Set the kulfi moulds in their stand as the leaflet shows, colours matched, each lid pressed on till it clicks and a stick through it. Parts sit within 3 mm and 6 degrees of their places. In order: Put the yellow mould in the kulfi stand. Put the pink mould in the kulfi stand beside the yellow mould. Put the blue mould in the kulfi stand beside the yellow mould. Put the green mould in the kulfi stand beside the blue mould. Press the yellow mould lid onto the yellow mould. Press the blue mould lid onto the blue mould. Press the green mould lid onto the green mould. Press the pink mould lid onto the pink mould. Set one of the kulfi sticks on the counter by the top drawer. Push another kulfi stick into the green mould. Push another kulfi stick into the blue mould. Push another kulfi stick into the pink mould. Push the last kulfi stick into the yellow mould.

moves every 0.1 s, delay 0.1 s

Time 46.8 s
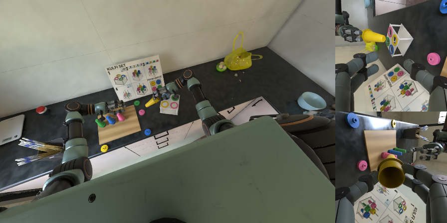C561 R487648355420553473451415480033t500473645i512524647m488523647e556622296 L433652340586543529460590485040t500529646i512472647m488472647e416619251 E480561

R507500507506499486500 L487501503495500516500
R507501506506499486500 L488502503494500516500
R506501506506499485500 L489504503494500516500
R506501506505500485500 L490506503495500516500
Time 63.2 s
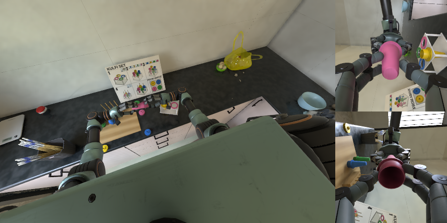C561 R471647343405500468500400499033t500474645i512525647m488524647e549623291 L454648339595499532501600500024t500521646i512480647m488481646e427623249 E480561

Lt500507500i500492500m500492500
Li500494500
Lm500495500
Lt500502500
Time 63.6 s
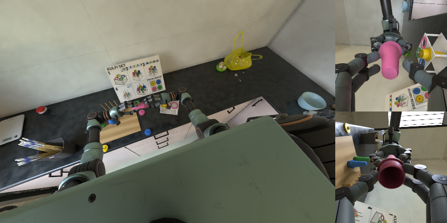C561 R471647343405500468500400499033t500474645i512525647m488524647e549623291 L454648339595499532501600500037t500528646i512473647m488474646e427623249 E480561

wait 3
R504499500 L497499497
R508499501500500499500 L493499496500500501500
R512499503500500498500 L488499494499500502500
R515499504501500497500 L485499494499501503500
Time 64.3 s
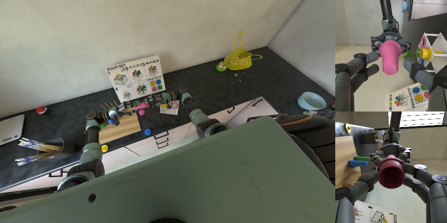C561 R473647344405500468500400499033t500474645i512525647m488524647e550623291 L452648338595500532500600500039t500529646i512472647m488472646e426623248 E480561

R517498506502500495500 L483499495498501505500
R519498507503500492500 L481500496497500508500
R520498508505499489500 L479501498496499511500
R521498509506499487500 L477501499496500514500
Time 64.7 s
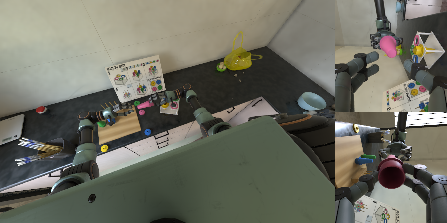C561 R480647347406509468492400497033t500474645i512525647m488524647e555623292 L445648337595508531492600497039t500529646i512472647m488472646e421622247 E480561

R520498509506500485500 L477501500495500515500
R519498509506500485500 L477502501494500516500
R520498509506499485500 L476501502494500516500
R520498509506499485500 L477501501495500516500
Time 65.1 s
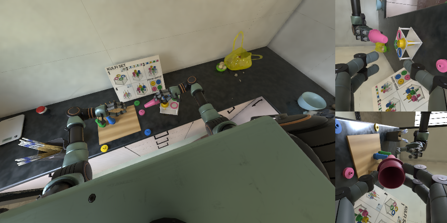C561 R490647352412535469468406486033t500474645i512525647m488524647e562622295 L433650337589535530467594488039t500529646i512472647m488472646e414619248 E480561

R519498509506499484500 L477502500495500516500
R518498509506499485500 L477501501495500516500
R517499508507499485500 L477502501494500516500
R515501507507499485500 L478502501494500515500
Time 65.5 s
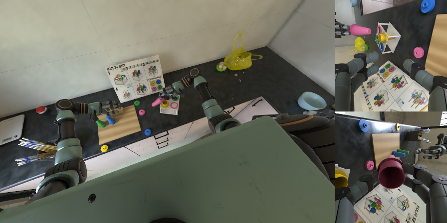C561 R497648356421555472449416479033t500474645i512525647m488524647e564621297 L423652338579555527448584482039t500529646i512472647m488472646e412617249 E480561

R514502506506499484500 L479503501495500516500
R513502506506499484500 L481505501495500516500
R513502506506499485500 L483507500494500516500
R513502506506500485500 L485507500494500516500
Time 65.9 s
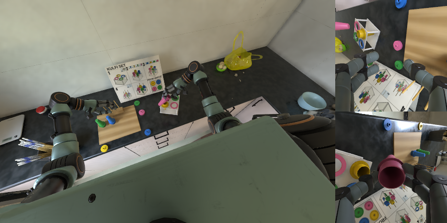C561 R504649359437574477432433471033t500474645i512525647m488524647e562620298 L413655339564574521430567476039t500529646i512472647m488472646e410615253 E480561

R513502506506500484500 L486507501494500516500
R512501506506499484500 L485508501495500516500
R512502505507499485500 L485509500495500516500
R512503505507499485500 L485509500494500516500
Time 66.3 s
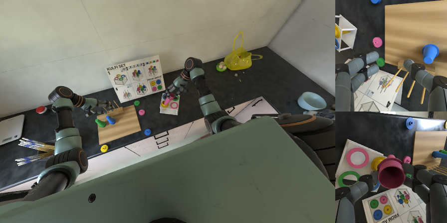C561 R510651363459590485417457464033t500474645i512525647m488524647e557619299 L405660339542590513415544470039t500529646i512472647m488472646e414614258 E480561

R509505503506499484500 L486509500494500516500
R506507502506499484500 L486509500495500516500
R504508500506499486500 L487511500495500514500
R502508499505500488500 L490513500496500513500
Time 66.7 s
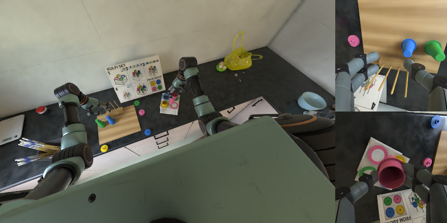C561 R514654364479597492411477461033t500474645i512525647m488524647e551620298 L398664339522597506408523468039t500529646i512472647m488472646e417613262 E480561

R500508499504500489500 L494513500497500511500
R500507499504500491500 L496512499497500509500
R501504499503500494500 L497510499498500507500
R501502499502499495500 L499507499499500505500
